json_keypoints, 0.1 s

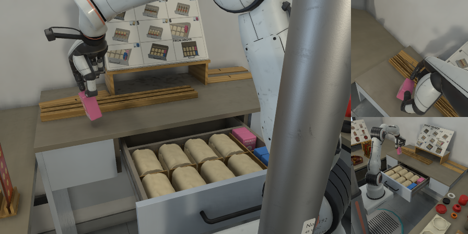R 661 312 245, -4 0 -100, 98 21 -4, 27, tips 23 34 155, 23 100 157, 9 64 89, -14 60 80, -31 59 73. Base. Camera -231 335 583, 85 -30 -44, -34 -94 -1
{"arm": {"points": [665.6, 312.1, 364.7, 638.4, 307.2, 245.6, 684.1, 317.0, 244.0], "thumb": [23.3, 33.9, 155.2], "index": [23.3, 99.6, 157.0], "middle": [8.9, 64.2, 89.5], "ring": [-14.0, 60.5, 79.7], "little": [-31.2, 59.5, 72.5]}, "base": [0.0, 0.0, 0.000]}

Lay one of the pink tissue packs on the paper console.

{"arm": {"points": [681.1, 350.1, 362.4, 662.4, 348.6, 242.8, 693.9, 352.2, 242.1], "thumb": [23.4, 40.3, 153.7], "index": [23.7, 93.5, 155.2], "middle": [8.8, 64.3, 89.4], "ring": [-14.5, 60.5, 80.0], "little": [-30.2, 58.7, 73.1]}, "base": [-0.2, 0.0, 0.000]}
